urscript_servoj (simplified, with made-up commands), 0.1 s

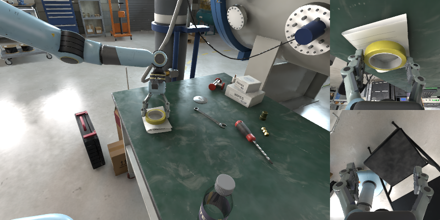R joints 52 0 49 0 -98 0, 628 -241 829, 0 0 -100, 0 -100 0, 104. L joints 20 50 54 73 -90 77, 424 570 786, 12 -42 -90, 97 26 1, 81. Torso joints 441. Camera 652 45 1222, -27 77 -58, 94 35 3
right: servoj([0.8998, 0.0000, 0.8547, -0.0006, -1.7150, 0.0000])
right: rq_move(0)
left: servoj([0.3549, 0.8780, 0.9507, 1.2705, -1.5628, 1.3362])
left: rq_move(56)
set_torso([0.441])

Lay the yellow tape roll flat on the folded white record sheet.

right: servoj([0.8989, 0.0003, 0.8572, 0.0001, -1.7165, -0.0002])
left: servoj([0.3660, 0.8657, 0.9281, 1.2523, -1.5554, 1.3224])
left: rq_move(80)
